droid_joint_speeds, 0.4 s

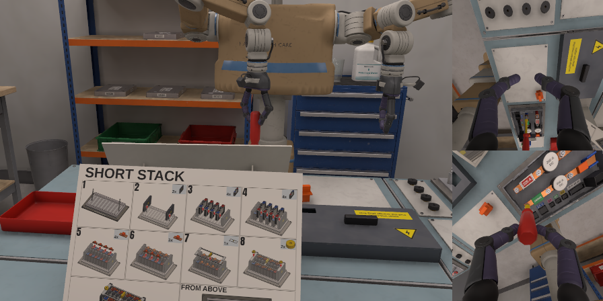R joints 114 -3 -108 102 -66 19 -40, 322 -43 224, 0 0 -100, -58 -82 0, 23, tips 0 -21 145, 0 19 145. L joints 119 48 -119 117 -75 13 -25, 347 332 226, 0 0 -100, 100 0 0, 24, tips 0 20 146, 0 -20 146. Torso joints 628. Base. Camera 1551 25 537, -94 -12 -32, -13 99 1

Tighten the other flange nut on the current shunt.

[-0.12, 0.03, 0.14, -0.03, -0.17, -0.08, 2.16, 0.94, 0.000, -0.003, 0.001, 0.000, 0.005, 0.005, 0.00, 0.00, 0.00, 0.00, 0.00, 0.00, 0.00, 0.81, 0.000, 0.000, 0.000, 0.000, 0.000, 0.000, -0.001, 0.000, 0.000, 0.000]
